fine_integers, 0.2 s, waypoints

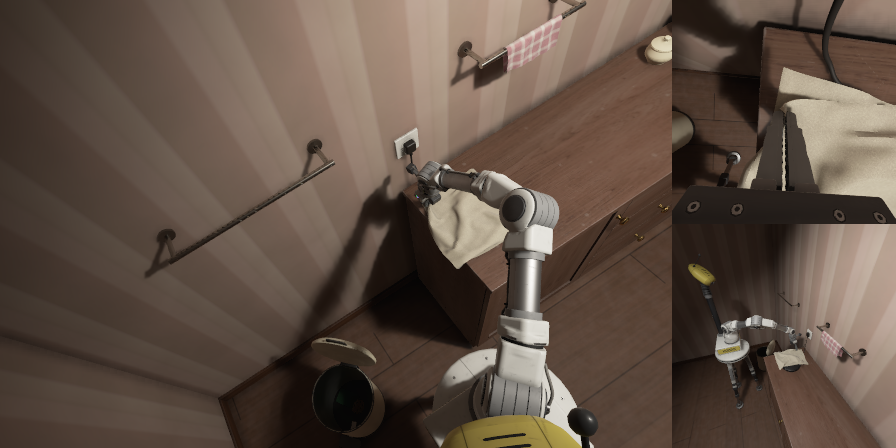R 626 -230 824, 26 -8 -96, 0 -100 8, 3. Camera -9 171 1973, 55 -8 -83, -48 -85 -23
62627,-23015,82374,30308,112,4086,257

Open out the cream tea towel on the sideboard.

62685,-23067,83064,30396,193,4624,41
